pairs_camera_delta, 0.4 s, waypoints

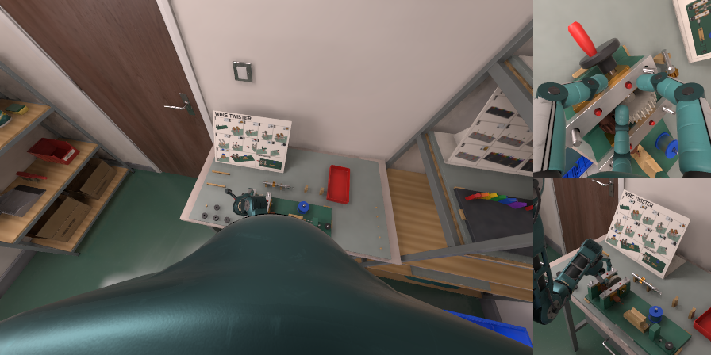R -78 111 856, 11 -4 99, 93 -35 -11, 40, tips 0 -28 153, 24 14 152, -25 14 152. Base. Camera 912, 0 -50 -87

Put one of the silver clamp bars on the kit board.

rotation rx=-0.3 ry=+0.2 rz=+0.3 grip=-6 thumb thumb_x=+0 thumb_y=+4 thumb_z=+0 index index_x=-3 index_y=-2 index_z=+0 middle middle_x=+3 middle_y=-2 middle_z=+0 | base forward=+0 left=+0 turn_left=+0.0
